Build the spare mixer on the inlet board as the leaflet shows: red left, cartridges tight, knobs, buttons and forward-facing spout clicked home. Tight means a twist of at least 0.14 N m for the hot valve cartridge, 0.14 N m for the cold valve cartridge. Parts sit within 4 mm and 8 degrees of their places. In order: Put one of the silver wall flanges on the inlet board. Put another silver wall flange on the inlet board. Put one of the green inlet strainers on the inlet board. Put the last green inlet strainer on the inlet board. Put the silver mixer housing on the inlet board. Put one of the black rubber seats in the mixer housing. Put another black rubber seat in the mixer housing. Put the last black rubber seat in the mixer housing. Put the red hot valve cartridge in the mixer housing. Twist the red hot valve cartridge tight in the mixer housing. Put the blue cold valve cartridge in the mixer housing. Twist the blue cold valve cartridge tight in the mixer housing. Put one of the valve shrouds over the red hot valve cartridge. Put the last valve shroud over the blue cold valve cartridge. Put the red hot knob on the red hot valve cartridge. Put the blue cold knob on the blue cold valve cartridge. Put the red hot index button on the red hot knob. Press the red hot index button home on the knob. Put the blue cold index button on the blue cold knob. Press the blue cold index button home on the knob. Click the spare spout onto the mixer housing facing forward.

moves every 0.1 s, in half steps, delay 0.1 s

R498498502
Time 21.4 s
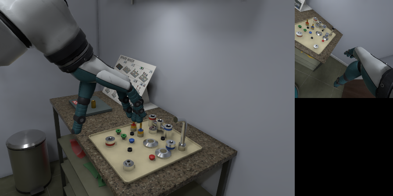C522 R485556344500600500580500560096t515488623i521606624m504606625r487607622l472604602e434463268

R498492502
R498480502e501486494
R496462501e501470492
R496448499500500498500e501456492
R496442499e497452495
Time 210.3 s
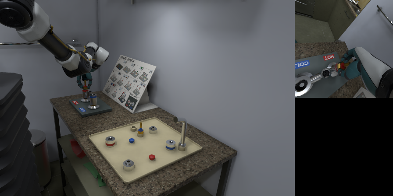C522 R413608549500600500402500521026t515526624i523568625m507566625r490540566l478539559e429556469

R498498498500508500500t500504500i500497500
R496498497500532500500t500501500i500501500
R498498498500560500500t500507498i500498500m499497499r500500499l501500499
R499496496500582500500t501514496i499495499m499494498r500500497l501500497
R497496495500596500500t503520493i499491497m499490496
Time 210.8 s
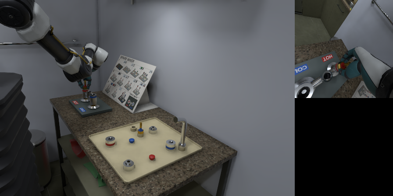C522 R413608550500600500409500542024t514528624i523567625m507567625r490540565l479539559e431561463

R494496497500600500500t503521493i499490497m500489496r500500497l501500497
R494496499502598500500t503515495i499493498m500492497
R496496499502588500500t501505499i500498500m500497499r500500501l500500501
R496496499502570498500t500499500i500502500m500501500
R498496500500532498500t500497500i500504500m500504500
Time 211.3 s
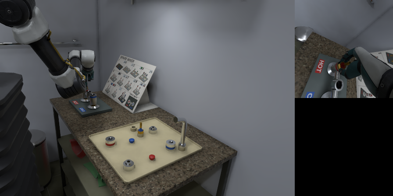C522 R413608549499600500471500596022t514530624i523566625m506567625r490540562l479539556e427573448

R498496498500492498500t500495500i500506500m500505500
R500496498500458500500t501489500i500508500m500509500r500500501l500500501
R500496498500438500500t501491500m500505500r500500502l500500502
R500496498500428500500i500503500
R498496498500426500500t501506500i500496500m500495500r500501502l500500502
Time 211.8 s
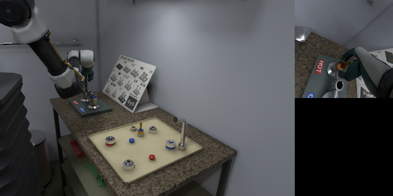C522 R413608549500600500461500592041t514519624i524575625m506576625r490540564l479539558e429572449

R498496498500422500500t500506500i500496500
R498494498500422500500i500496500m500495500
R498494498500436500500t500503500i500496500m500495500
R498494498500456502500t500503500i500496500m500495500
R499496496500478502500i500496500m500495500
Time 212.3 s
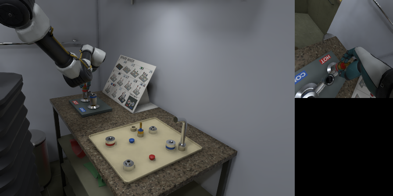C522 R413608549501600500413500550031t515524624i524570625m506570625r490541566l478539560e432563461

Rt500503500i500496500m500495500
Rt500499500i500496500m500499500
Rt500498500i500496500m500500499
R500496498500502498500i500496500m500500499
R500498498500516498500t500505499i500499500m500496499
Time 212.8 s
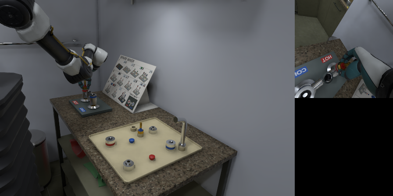C522 R413608549500600500409500541026t515525624i524564625m506567626r490541566l478539560e431561463

R498498498500532500500t501514497i499495498m500492498r500500497l500500498
R499496496500540500500t502522494i498492497m499489496l501500497
R499496496500540500500t503522494i498491497m499489496r500500497
R498496498500540500500i499490497m499488496r500500497l501501497
R498496498500542500500i499489497r500500497
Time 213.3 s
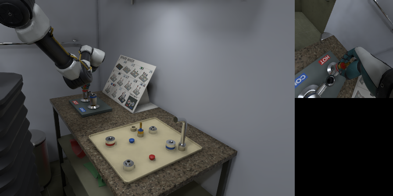C522 R413608549500600500422500563021t514528624i523563625m506565625r490541563l479539557e433565457

R496496497502542498500r500500497l500500498
R496496497502540498500i498489496r500500497l500500498
R498496498500540500500
R498496498500540500500r500501497l500501498
R498496498500540500500
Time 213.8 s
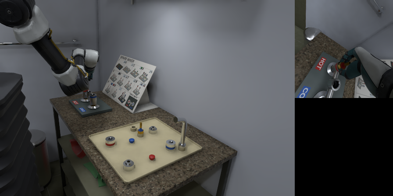C522 R413608549500600500450500587020t514528624i524563625m505564625r490540559l479540554e431571451

R498496498500540500500
R498496498500540500500t504521493r499501499l500501499
R498496498500540498500
R498496498500542498500
R496496497500542500500
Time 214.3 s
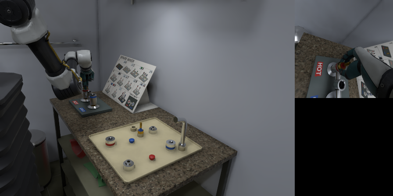C522 R413608550500600500484500599020t512529624i524563625m505564625r490542557l478541552e424574448

R498496498500540500500t508520494m500488495r500501499l500500499
R498496498500538500500
R498496498500530498500t510520494
R498496498500522498500
R498496498500516500500t511521493
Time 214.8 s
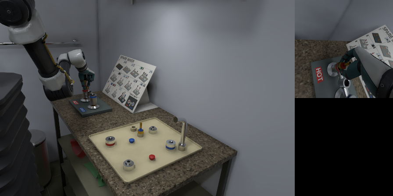C522 R412608550500600500519500598020t510529624i524562625m506565625r490543556l478542551e415576447

R498496498500514500500
R498496498500514500500t512521493
R498496498500516500500
R498496498500516500500
R501496496500514500500t505518494m500487494
